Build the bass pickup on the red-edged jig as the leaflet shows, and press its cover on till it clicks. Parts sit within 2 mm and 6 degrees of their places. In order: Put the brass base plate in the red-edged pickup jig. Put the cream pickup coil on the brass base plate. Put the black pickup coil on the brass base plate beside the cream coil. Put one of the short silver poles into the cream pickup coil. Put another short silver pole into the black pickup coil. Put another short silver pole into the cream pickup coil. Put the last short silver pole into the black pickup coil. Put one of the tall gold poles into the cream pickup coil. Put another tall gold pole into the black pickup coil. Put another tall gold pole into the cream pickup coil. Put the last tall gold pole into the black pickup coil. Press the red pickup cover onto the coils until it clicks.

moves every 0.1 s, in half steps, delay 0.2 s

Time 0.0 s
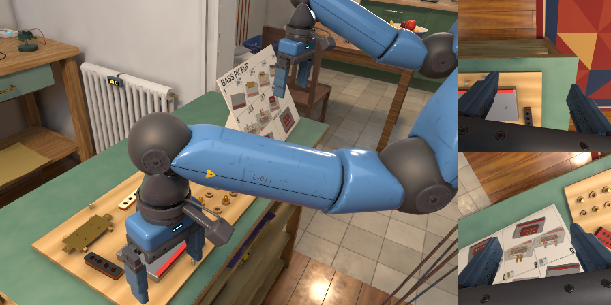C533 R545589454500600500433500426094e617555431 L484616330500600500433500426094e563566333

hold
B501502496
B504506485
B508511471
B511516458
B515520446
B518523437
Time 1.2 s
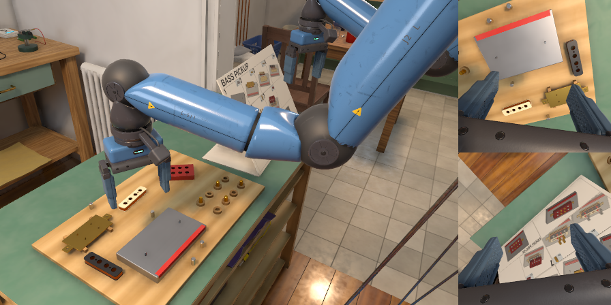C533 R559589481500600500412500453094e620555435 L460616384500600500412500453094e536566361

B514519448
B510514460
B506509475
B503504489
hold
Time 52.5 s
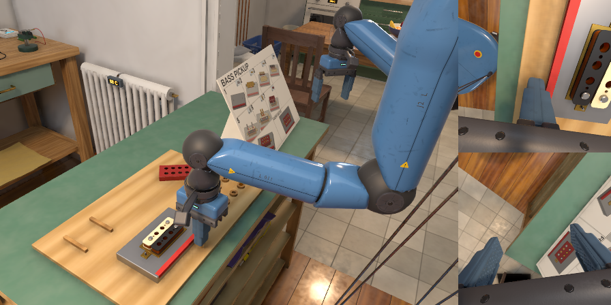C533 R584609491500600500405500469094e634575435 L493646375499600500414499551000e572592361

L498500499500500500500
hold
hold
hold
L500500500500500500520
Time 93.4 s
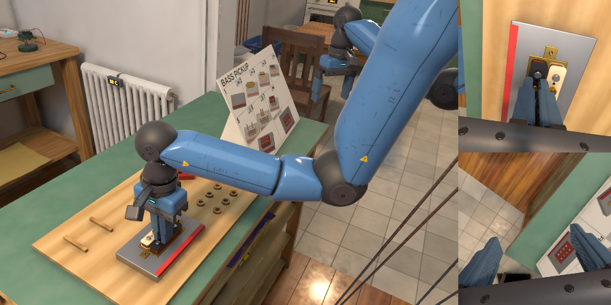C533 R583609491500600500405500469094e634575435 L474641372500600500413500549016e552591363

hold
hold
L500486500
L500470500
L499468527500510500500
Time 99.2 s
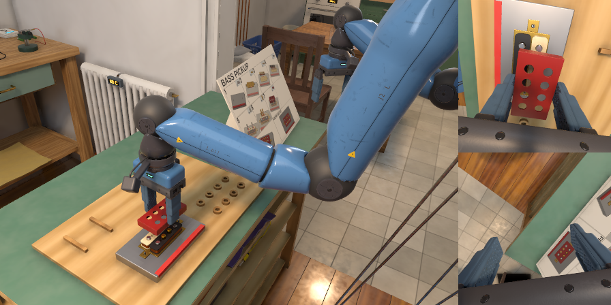C533 R583609491500600500405500469094e634575435 L472634379500600500414500551053e549590365

L500512489
L501508496
hold
hold
hold
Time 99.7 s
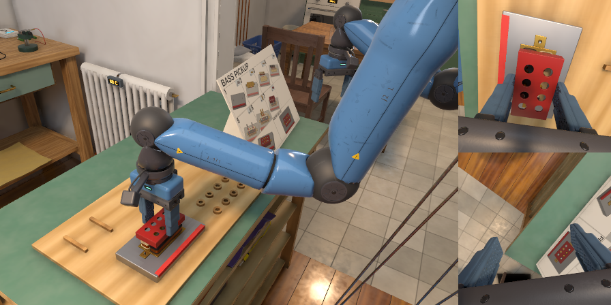C533 R583609491500600500405500469094e634575435 L471636376500600500413500550053e549590364

L501502498
L503506497
L503508497
L503510497
L501510498
L500512500
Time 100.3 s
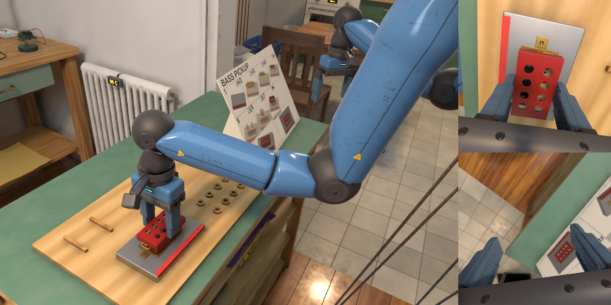C533 R583609491500600500405500469094e634575435 L472638376500600500413500550053e550590364

L500512500
L501512498
L501510498
L500510500
L500510500
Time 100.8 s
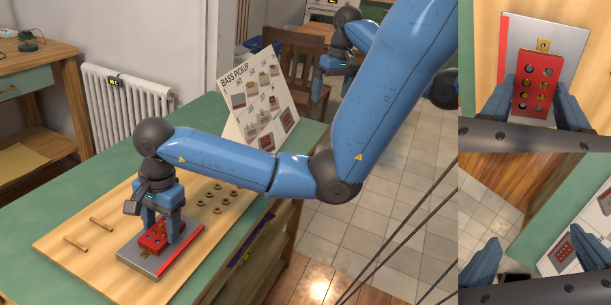C533 R583609491500600500405500469094e634575435 L472641375500600500413500550053e551590364

L501512498
L501514498
L500500500
L500502500
hold
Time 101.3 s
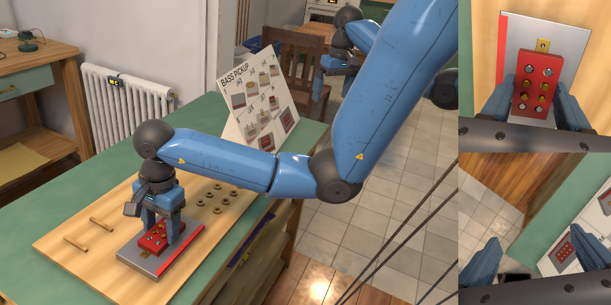C533 R584609491500600500405500469094e634575435 L472642376500600500413500550053e550590364

hold
hold
hold
L499498497
L499496497
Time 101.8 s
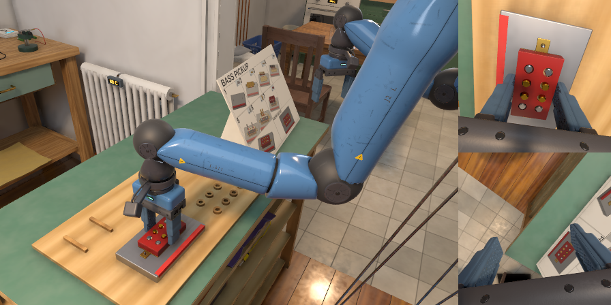C533 R584609491500600500405500469094e634575435 L472642376500600500413500550053e551590364

hold
L498496499
hold
hold
hold
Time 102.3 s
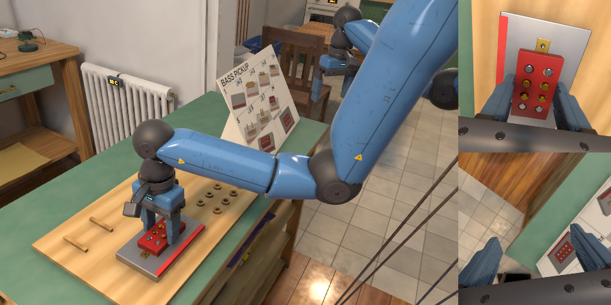C533 R583609491500600500405500469094e634575435 L472642375500600500413500550053e550590364

L501498498500500500515
L501498498500500500509
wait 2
L502498501
L501484503
L501468503
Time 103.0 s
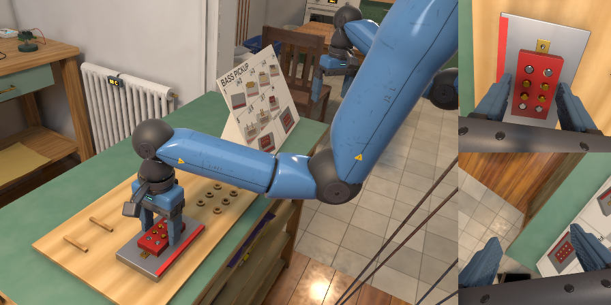C533 R583609491500600500405500469094e634575435 L472641375500600500413500550062e550590364

L506452500
L518444498500500500532
L527450495
L529464495
L525478496
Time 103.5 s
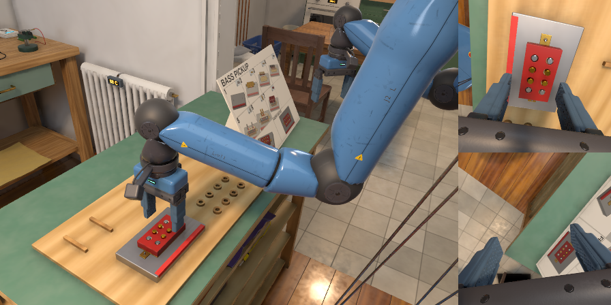C533 R583609491500600500405500469094e634575435 L474630375500600500413500550062e551590364

L520488498
hold
L503498499
hold
hold
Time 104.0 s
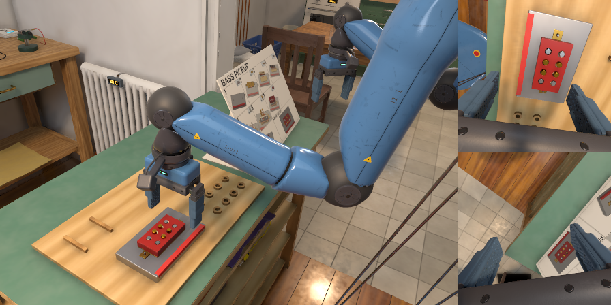C533 R583609491500600500405500469094e634575435 L479626375500600500413500550094e555591364

hold
L500500500
hold
hold
hold
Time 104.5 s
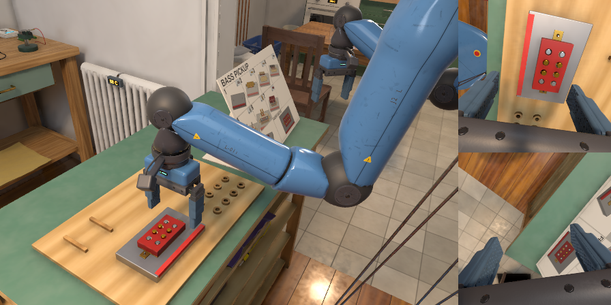C533 R583609491500600500405500469094e634575435 L479626374500600500413500550094e555591364

hold
hold
hold
hold
hold
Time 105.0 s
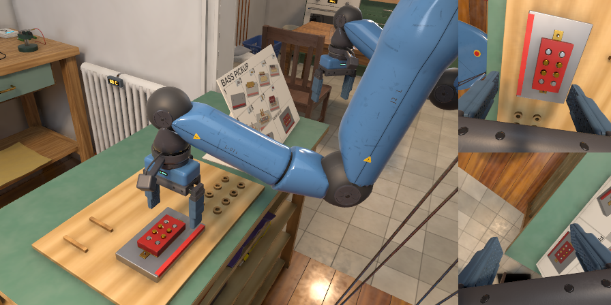C533 R583609491500600500405500469094e634575435 L479626374500600500413500550094e555591364

done
